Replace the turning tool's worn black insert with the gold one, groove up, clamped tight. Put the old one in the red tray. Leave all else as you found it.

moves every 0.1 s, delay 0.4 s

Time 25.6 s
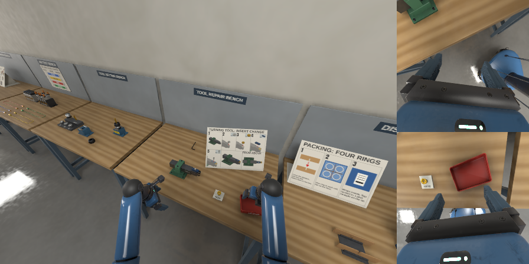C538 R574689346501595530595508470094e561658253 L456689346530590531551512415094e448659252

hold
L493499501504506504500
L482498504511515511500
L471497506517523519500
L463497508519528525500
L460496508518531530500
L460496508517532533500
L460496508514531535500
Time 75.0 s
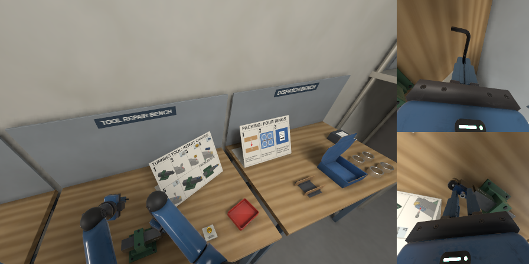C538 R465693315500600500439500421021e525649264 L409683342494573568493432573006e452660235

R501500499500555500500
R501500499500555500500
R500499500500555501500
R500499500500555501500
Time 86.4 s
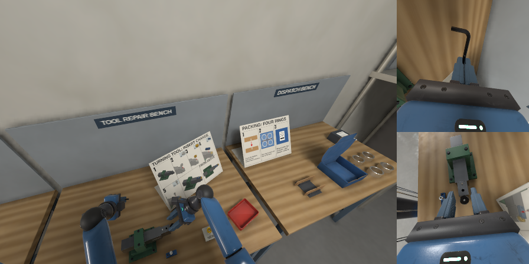C538 R470691317434571476466501594038e545655260 L409683342494573568493432573006e452660235

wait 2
R500507500500499500500
R500514499500498500500
R500515499
R500512500
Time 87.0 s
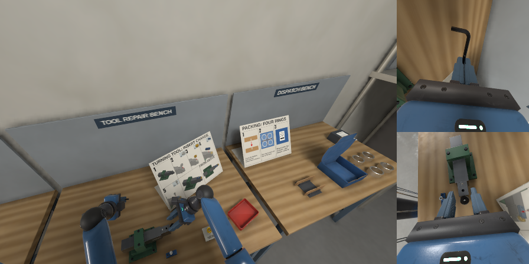C538 R470691317433571476466500594038e545655260 L409683342494573568493432573006e452660235

R500508500
R500502500501500500500
hold
hold
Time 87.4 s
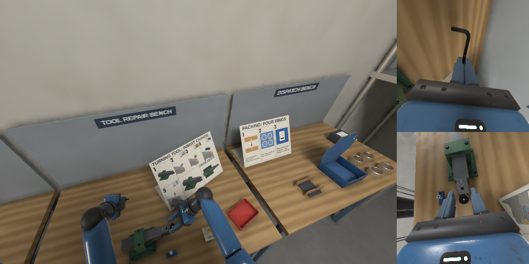C538 R470697316434571475465500594038e545655260 L409683342494573568493432573006e452660235

R500500500500500500483
hold
hold
hold
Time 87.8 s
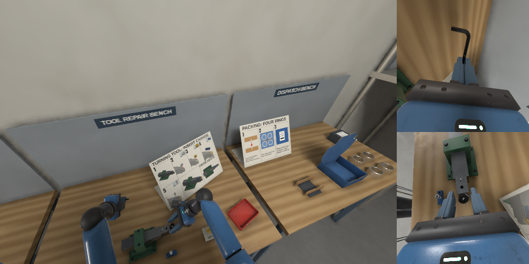C538 R470697316434571475465500594038e545655260 L409683342494573568493432573006e452660235

hold
hold
R500499500
R500493500
R502488500500501500500
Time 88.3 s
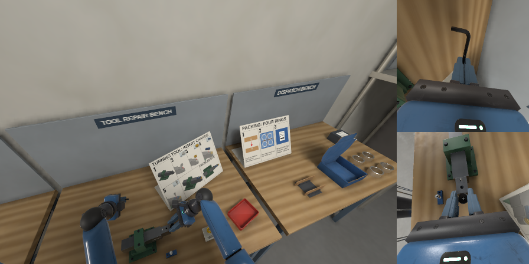C538 R470697316434571475465500594024e545655260 L409683342494573568493432573006e452660235

R514487504500506499500
R529489507500512499500
R541493510500517499500
R547497512500520499500
R550499513500521499500
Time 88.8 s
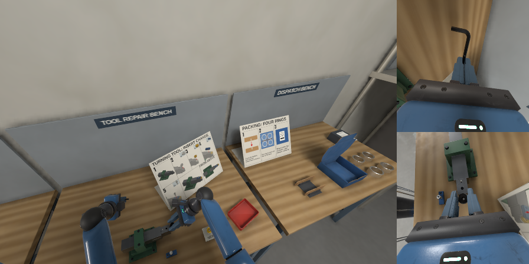C538 R472694317433571478468500595024e547656258 L409683342494573568493432573006e452660235

R550500514500521499500
R550501514500521499500
R551501514500522499500
R551501513500522500500
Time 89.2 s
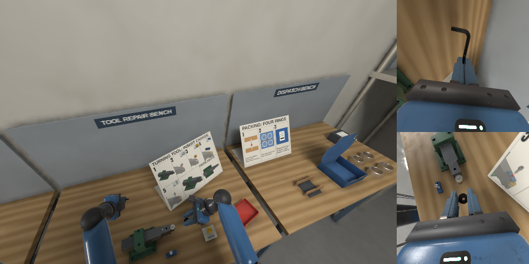C538 R492691323431572497496500600024e554659248 L409683342494573568493432573006e452660235

R552501513500521500500
R552501513500521499500
R552501514500522499500
R552501514500522500500
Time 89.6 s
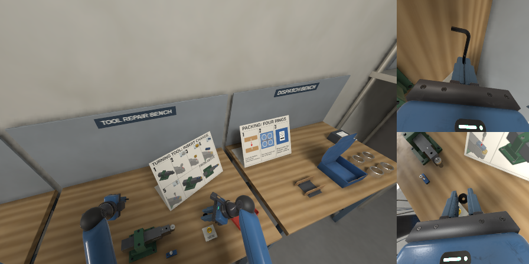C538 R514692329434572520529500596024e558660238 L409683342494573568493432573006e452660235

R553502514500521500500
R552507513500521499500
R550513512501520500500
R540526509501516500500
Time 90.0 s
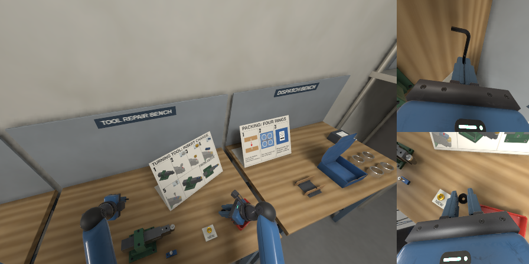C538 R537692335443572539558501582024e558660234 L409683342494573568493432573006e452660235

R528537506500511500500
R514537504500506499500
R505530502
R500518500
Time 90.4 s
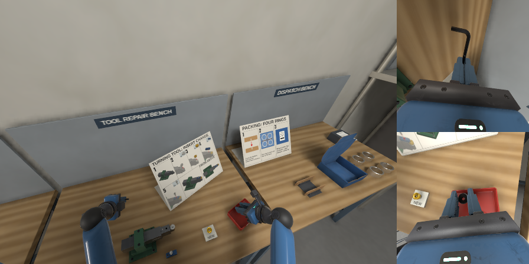C538 R558698340456572554578501563024e557660233 L409683342494573568493432573006e452660235

hold
R500500499
hold
hold
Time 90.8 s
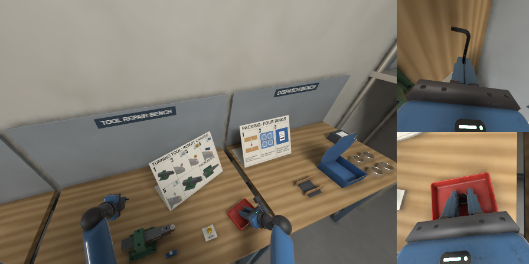C538 R561711341460572556581500558024e557660233 L409683342494573568493432573006e452660235

hold
R500500500500500500515
hold
hold
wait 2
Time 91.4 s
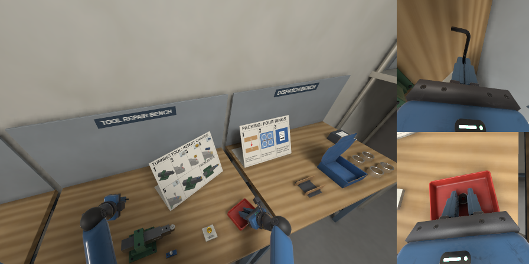C538 R561711341460572556581500558024e557660233 L409683342494573568493432573006e452660235

hold
R500493500
R499480500
R489474495500497500500
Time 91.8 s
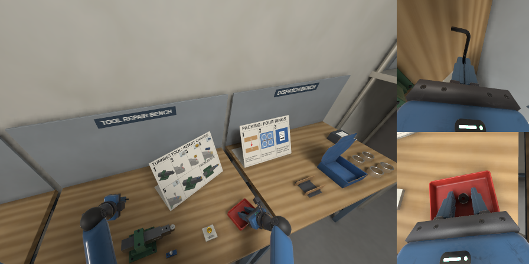C538 R561711341460572556581500558039e557660233 L409683342494573568493432573006e452660235

R472478487500491500500
R458486481500487501500
R453493479501485501500
R452499478501484501500
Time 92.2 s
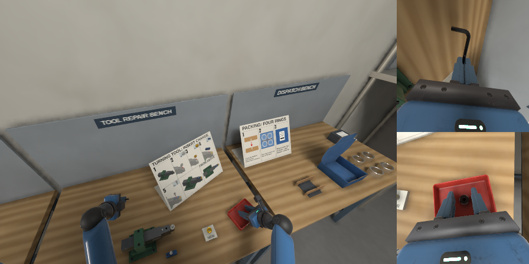C538 R560704340459572556580500560039e557660232 L409683342494573568493432573006e452660235

R451501477500484501500
R452502477500485501500
R452502477500485501500
R457501480500486501500
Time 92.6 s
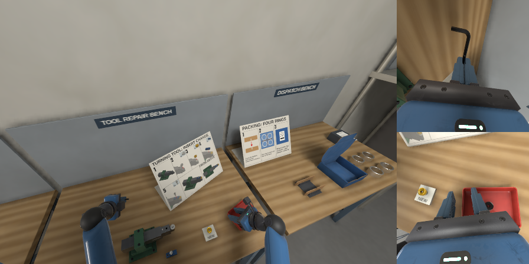C538 R540700331448572546566500575039e556659226 L409683342494573568493432573006e452660235

R466501484500488501500
R477501489500492501500
hold
R498500499
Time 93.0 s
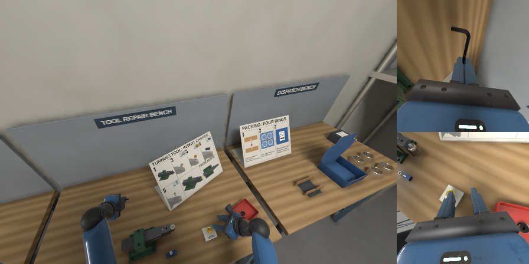C538 R520701321439572533548500588039e558659222 L409683342494573568493432573006e452660235

hold
hold
hold
hold
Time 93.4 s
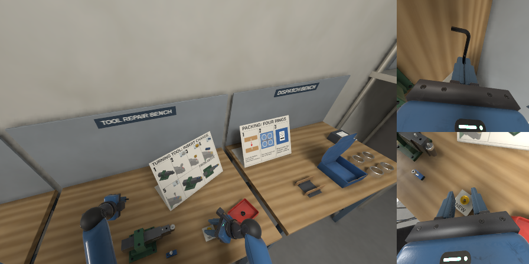C538 R514701318436571529542500591039e559659222 L409683342494573568493432573006e452660235

hold
R500507500501499500500
R500514500
R500516499
R500514500
R500508500
R500502500
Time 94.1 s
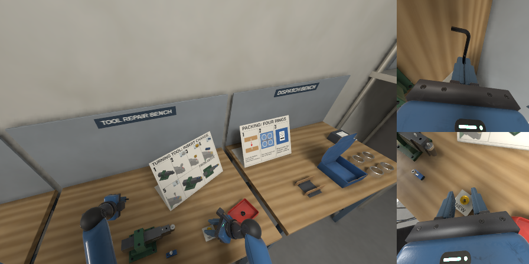C538 R514705318436571529541500591039e559659222 L409683342494573568493432573006e452660235

hold
hold
hold
hold
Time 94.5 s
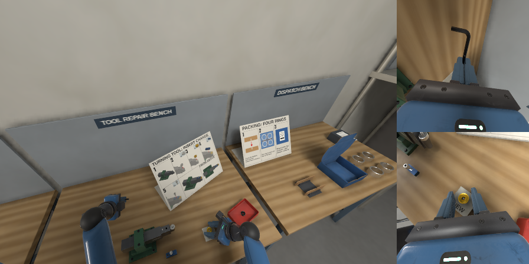C538 R514708318436571529541500591039e559659222 L409683342494573568493432573006e452660235

hold
R500500500500500500482
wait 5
R500496500500500500496
R500491499
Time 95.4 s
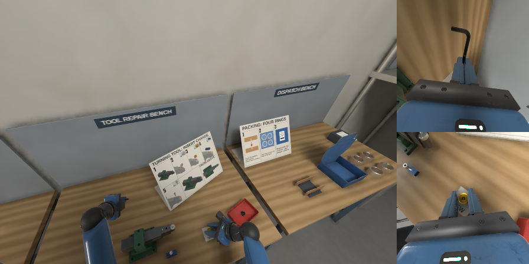C538 R514709318436571529541500591024e559659222 L409683342494573568493432573006e452660235

R492486499500496500500
R478483499500489500500
R465483500499483500500
R456485499499478500500
